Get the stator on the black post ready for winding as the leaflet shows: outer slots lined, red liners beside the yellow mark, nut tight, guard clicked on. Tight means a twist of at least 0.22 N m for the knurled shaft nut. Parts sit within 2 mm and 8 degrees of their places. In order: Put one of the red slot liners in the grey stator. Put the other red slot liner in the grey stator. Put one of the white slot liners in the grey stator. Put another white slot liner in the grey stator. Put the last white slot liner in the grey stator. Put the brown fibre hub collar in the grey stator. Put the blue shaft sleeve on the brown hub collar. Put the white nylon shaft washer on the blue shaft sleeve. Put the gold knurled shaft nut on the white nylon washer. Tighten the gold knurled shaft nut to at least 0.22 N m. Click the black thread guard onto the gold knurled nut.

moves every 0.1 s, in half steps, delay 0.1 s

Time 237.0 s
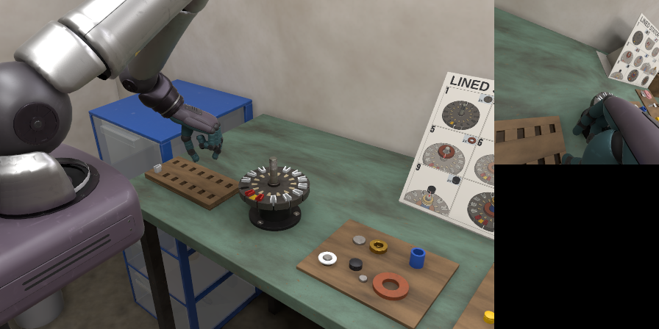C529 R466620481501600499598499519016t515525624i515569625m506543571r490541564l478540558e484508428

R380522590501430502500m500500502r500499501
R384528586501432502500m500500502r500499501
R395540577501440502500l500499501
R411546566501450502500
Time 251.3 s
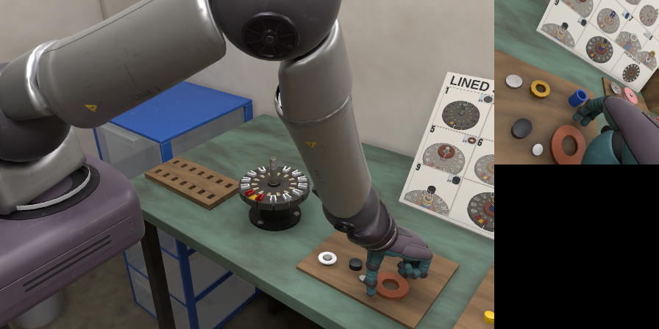C529 R552641396501600501588499547070t515505625i524590626m506590625r490540566l479539559e503515341

Ri500502500r500500501l500500501
hold
Rt500496500
hold
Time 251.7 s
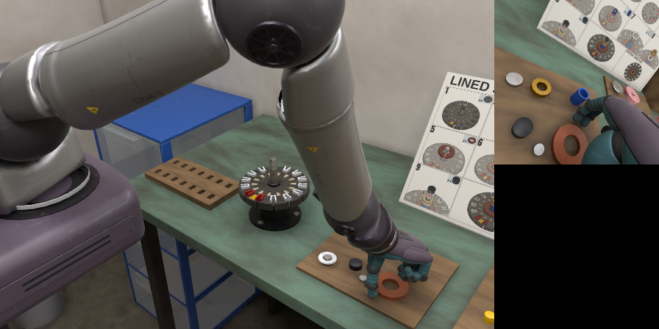C529 R553642396500600500588499547070t515506625i524591626m506590625r490540566l479539559e503516342

Rt500495500
Rt500500499i500497500m500497501
Rt500509500i500489500m500488501
Rt500510500i500489500m500488500
R495502497t500512500i500489500m500488500
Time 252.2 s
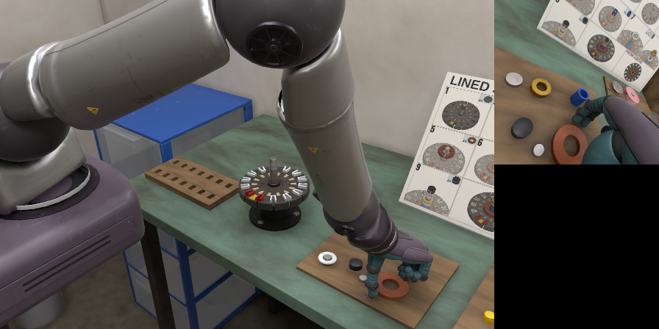C529 R553642396501600500588499547063t515508624i524584626m506587626r490540566l479539559e503516342

R496496498t500511500i500495500m500495500
R498474501t500499500i500499500
R497448503t500504499i500498499m500497499r500500499
R487412516t501509499i499494499m500494498r500500497l500500498e467418523
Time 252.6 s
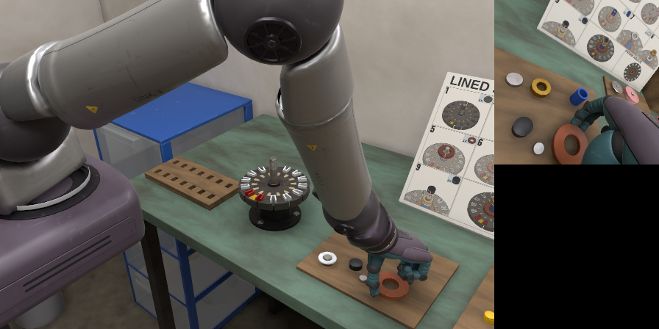C529 R552641395501600500588499547055t515510625i524580626m506580626r490540566l479539559e503515342

R474388531t501513499i499494499m500493498l501500497e454392542
R455380552m500494499r500500497e446382562
R439388571t501514499i500493500m500493499r500500497l501501497e444386579
R425408588r500500497e446400591
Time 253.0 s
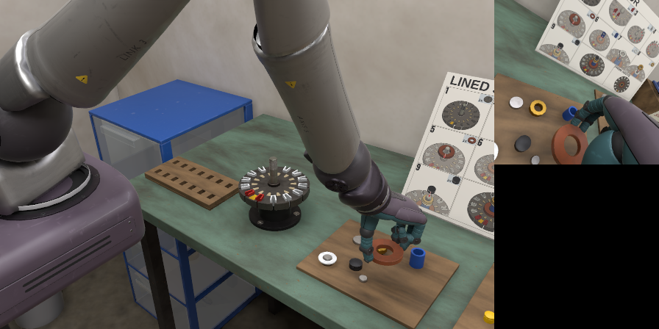C529 R548624401501600501588499547053t515511624i524579625m506579625r490540563l479539557e497500347

R420426600498500501500r500500497l500500498e451416600
R415440607i499493499r500500497l500500498
R415450610
R412460612r500501497l500501498
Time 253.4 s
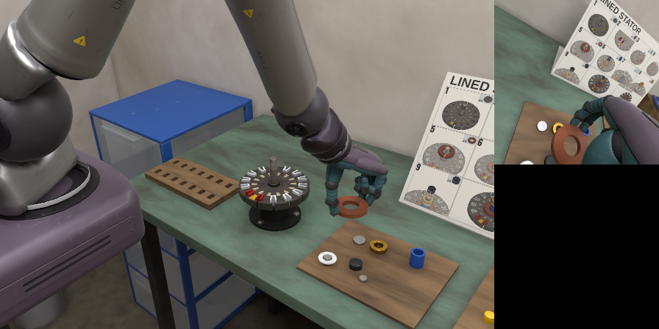C529 R536612417501600500588499547052t515511624i524578626m506578625r490540559l479540554e489485362

R409468615
R407476616e460472600
R406480618r500501499l500501499e463482595
R409486612
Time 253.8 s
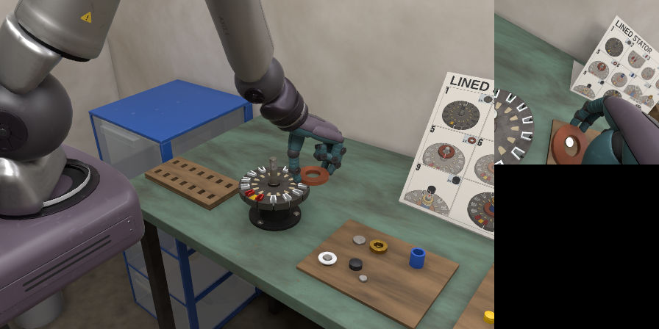C529 R522607436501600500588500547052t515511624i524578625m506578625r490541557l479541552e482478379

R412492607
R429500587r499501499
R447506564
R467508536
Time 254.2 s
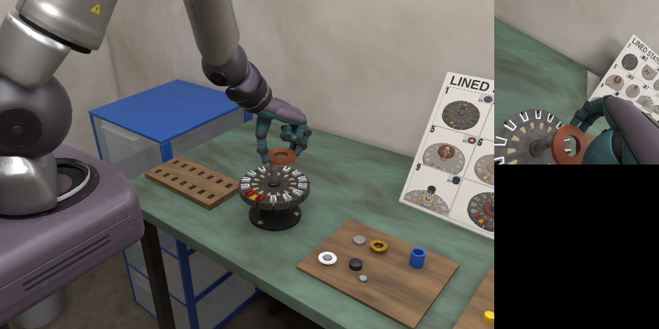C529 R509606452501600500588500547052t515511624i524578625m506578625r490542556l478541551e477477393

R482506518
hold
hold
R500498500
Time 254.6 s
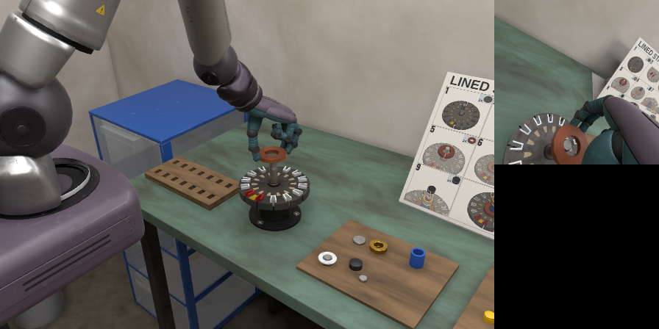C529 R505607456500600500588500547052t515511624i524578625m506578625r490542556l478541551e477479397

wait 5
R500500497
hold
hold
R500498497
hold
hold
R502502499
R503508500
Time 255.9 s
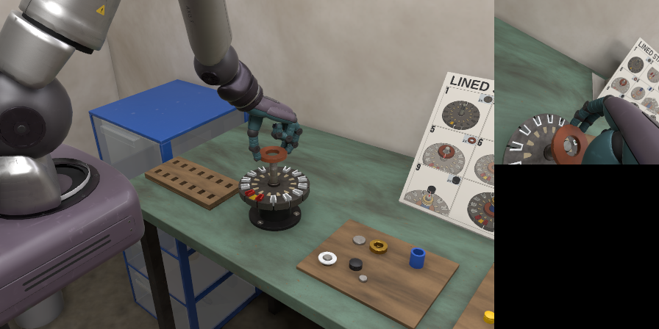C529 R506607456500600500588500547052t515511624i524578625m506578625r490542556l478541551e477479397

R503520500
R500530500
R499542498
R497550497e547544512
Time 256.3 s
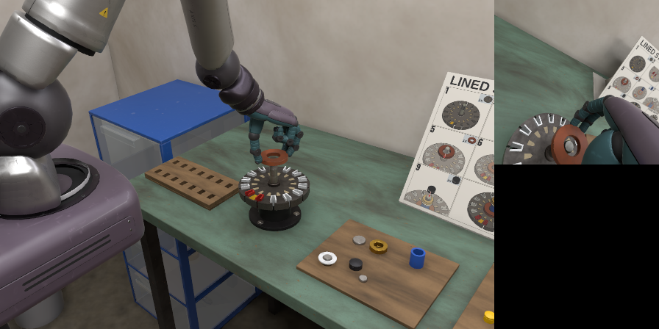C529 R506610456500600500588500547052t515511624i524578625m506578625r490542556l478541551e479481398

R497552497
R497550497
R499540498
R499532498
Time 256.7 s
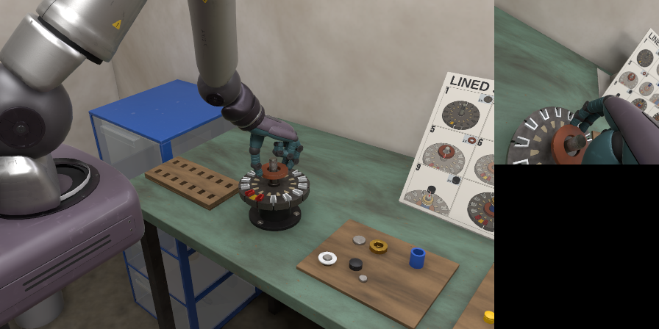C529 R506618456500600500588500547052t515511624i524578625m506578625r490542556l478541551e486488400

R499522498
R499516498
R499512498
R499510498
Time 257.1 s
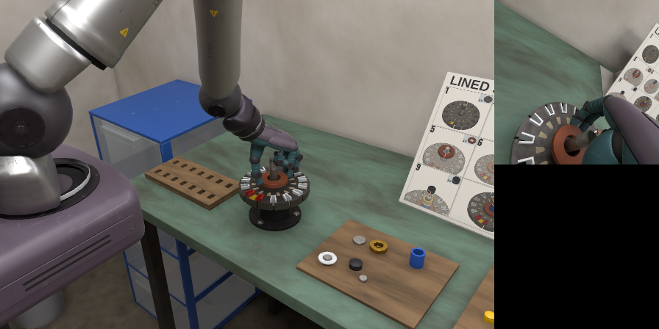C529 R506622456500600500588500547052t515511624i524578625m506578625r490542556l478541551e490492402

hold
R499504498
hold
hold
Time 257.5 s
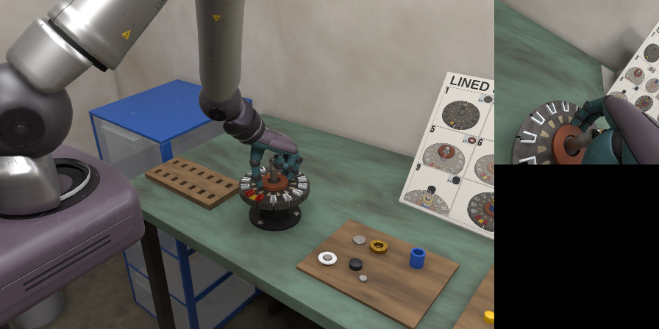C529 R506624456500600500588500547052t515511624i524578625m506578625r490542556l478541551e491493402

hold
Rt501511499i499495499m500495499r500501500
R499498498500498500500t500504500i500498500m500498500
Rt500499500i500501500m500501500r500499500
R500494497t500497500i500503500m500503500r500499500
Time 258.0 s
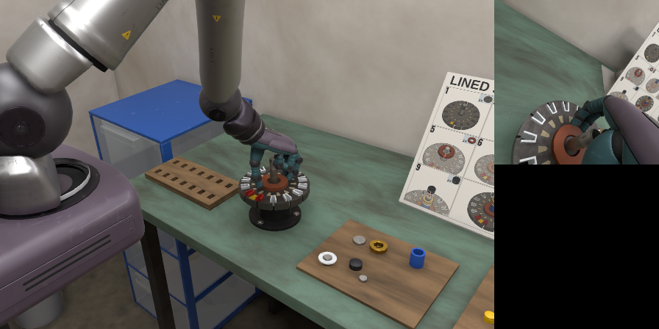C529 R506624457500600500588500547054t515510624i524579625m506578625r490543556l478541551e491493402

R499474498t500495500i500505500m500505500
R500448497t500494500i500509500m500509500r500499502l500499501
R506420495t500498500i500506500m500507500r500499506l501498505
R518408484m500504500r500499505l500499504e435424458
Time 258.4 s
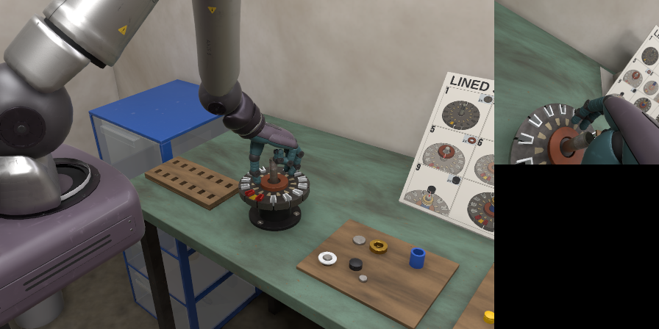C529 R506621456500600500588500548063t515506624i524584626m506584625r490541557l478541551e488490401

R548426461l500499503
R579456438r500500502l500500502
R603482420r500500502
R615498412r500500502l501500502
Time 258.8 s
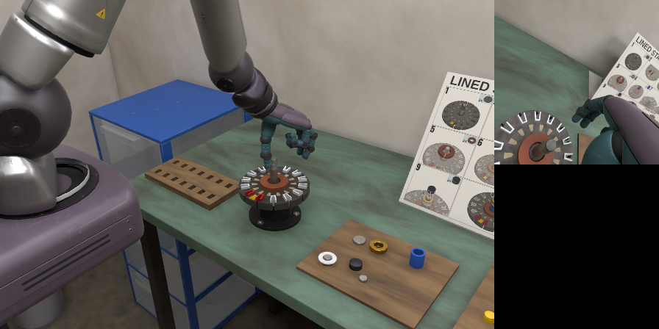C529 R514609450501600500588500548067t515506624i524587625m506588625r490540562l478539556e480480394

R616506411r500500502e533514434
R615512412r500500502l500500502e542524435
R615516412500500500500r500500502l500500502e543530437
R613520411e544534441
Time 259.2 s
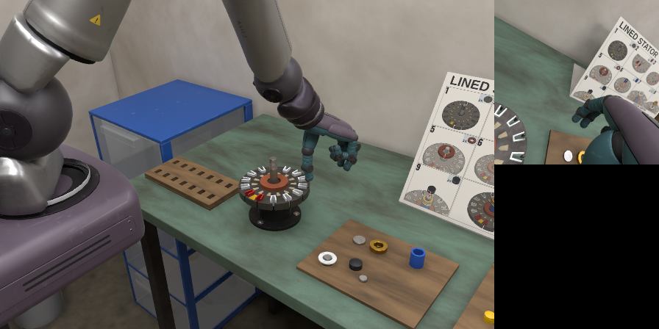C529 R533610437500600500588500548067t515506624i524587625m506588625r490540565l478539558e485482384

R613524411e546540443
R612530412e547546444
R609542415e553558444
R601554418500502500500e555570445
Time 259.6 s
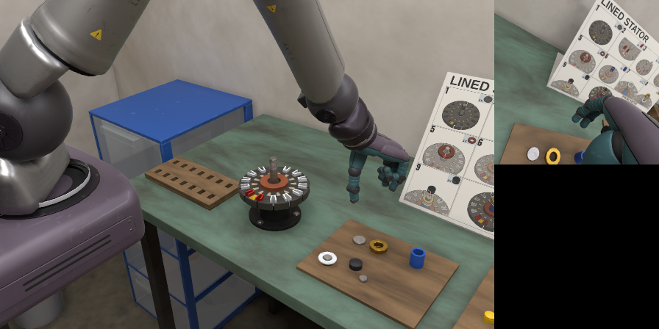C529 R551614423500600500588500548067t515506624i524587625m506588625r490540566l478539560e492487375

R589568429e558580445
R574576439e556586449
R550572457e546578455
R529558472e532562467
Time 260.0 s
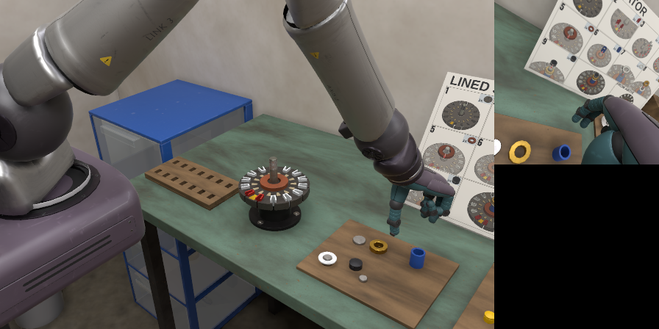C529 R566625412499600500588501547067t515506624i524587625m506588625r490540566l478539560e501499367

R510536487e519540479
R502518493e509522489
R499506498e505510496
Re503504497
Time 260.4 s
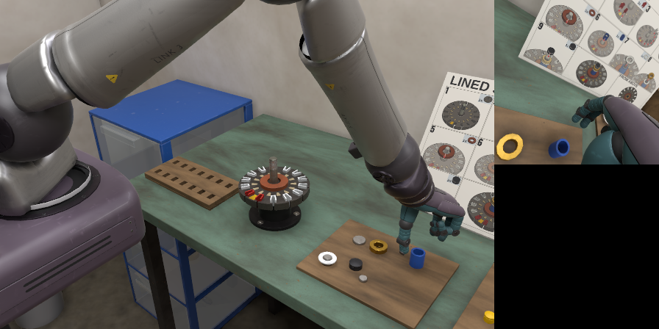C529 R569631409499600500588501547067t515506624i524587625m506588625r490540566l478539560e505507363

hold
hold
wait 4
R496498501
hold
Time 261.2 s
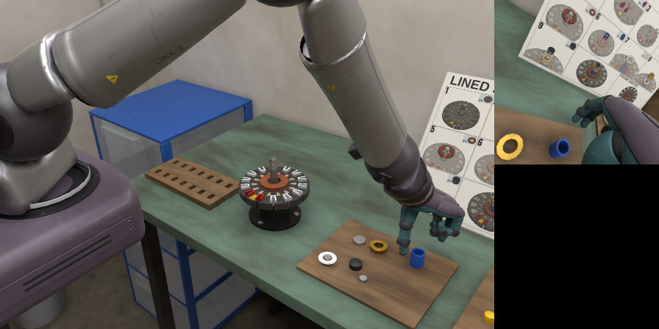C529 R569632409500600500588500547067t515506624i524587625m506588625r490540566l478539560e505508362

hold
hold
R497504500t500506500i500494500m500494500
R496510501t500512500i500488500m500488500
R498516501t500512500i500488500m500488500
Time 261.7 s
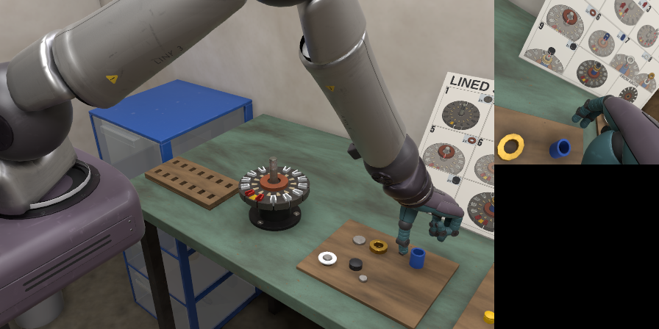C529 R568632409500600500588500547065t515507624i524586625m506587625r490540566l478539560e505508362

R498520501t500501500i500499500m500499500
R499524498t500505499i499498499m500498499r500500499l501500499
R497526500t500502500i500497500m500497500r500500501l501500500
R497522500t500504500
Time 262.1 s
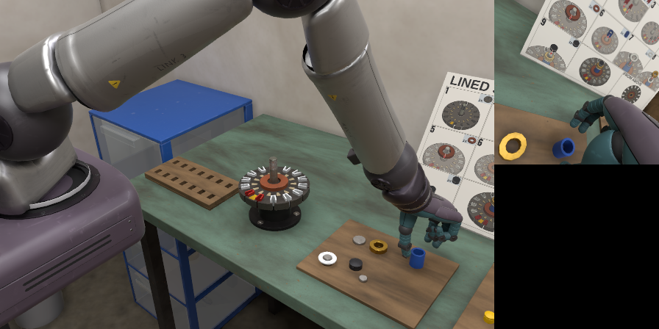C529 R568634410500600500588501547048t515515625i524578625m506578625r490540566l478539560e507511361

R497518500t500501500i500499500m500499500r500500501
Rt500507499i500497499m500497499r500500498l500500499
Rt500502500i500498500m500498500r500500499l500499500
R498500501t500506499i500496500m500496499r500500498l500500499
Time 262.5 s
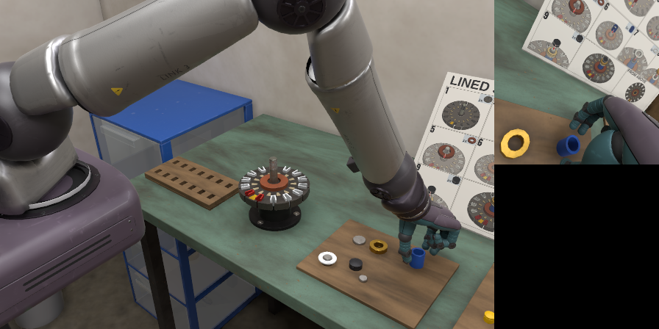C529 R568638410500600500588501547040t515519624i524574625m506574625r490540566l479539560e508514360

Rt500498501i500501501m500501501r500500501l500500501
hold
hold
Rt500505500i500494500m500495500
hold
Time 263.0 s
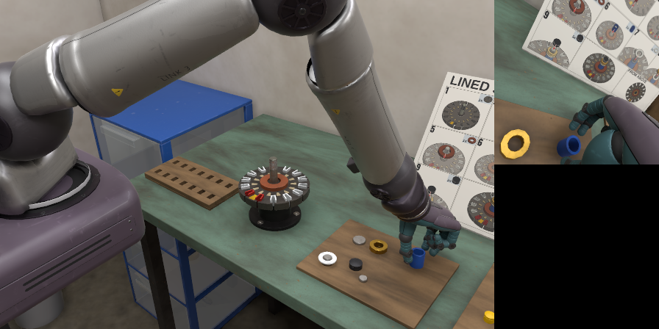C529 R568638410500600500588500547037t515521625i524573626m506573626r490540566l479539560e508514360

Rt500506500i500494500m500494500
Rt500505500i500494500m500495500
Rt500505500i500494500m500495500
Rt500500499i500494500m500494500
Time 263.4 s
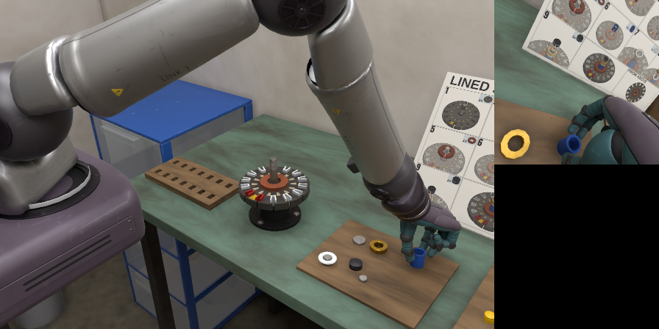C529 R568638410500600500588500547026t515526625i524566626m506568626r490540566l479539560e508514360

Rt500499500m500495500
Ri500499500m500494500
R497496500i500500499m500494499
R496490498t500507499i499496499m500498499l500500499
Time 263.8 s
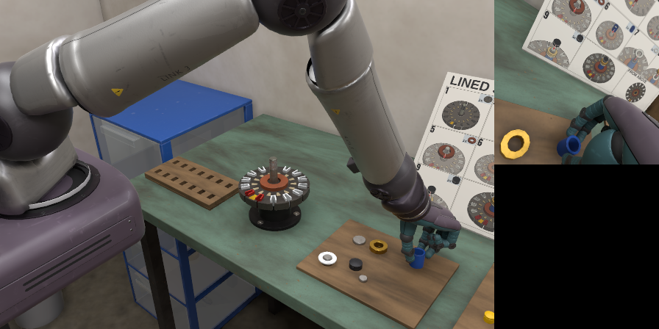C529 R568638410500600500588500547021t515525625i524561626m506561626r490540566l479539560e508514360

R496474498t501513497i499493498m500497498r500500497l500500497
R496456498t500511497i499494499m500499498l501500497
R491430505t501511497m500497498r500500497
R479406515i499494498m500495498r500500497l501501497
